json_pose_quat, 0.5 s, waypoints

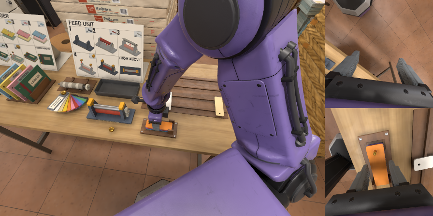R 391 -149 54, 1 0 -100, 82 -58 0, 49. L 371 416 253, 0 0 -100, 0 100 0, 94. Base. Head -27 56. Camera 114 -32 616, 50 -25 -83, -45 -89 0
{"right": {"position": [0.391, -0.149, 0.054], "rotation": [0.000, -0.888, -0.460, -0.003], "gripper": 0.049}, "left": {"position": [0.371, 0.416, 0.253], "rotation": [0.000, 0.000, 1.000, 0.000], "gripper": 0.094}, "base": [0.000, 0.000, 0.000], "head": [-0.471, 0.979]}

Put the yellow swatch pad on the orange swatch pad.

{"right": {"position": [0.447, -0.175, 0.081], "rotation": [0.000, -0.820, -0.572, 0.001]}}
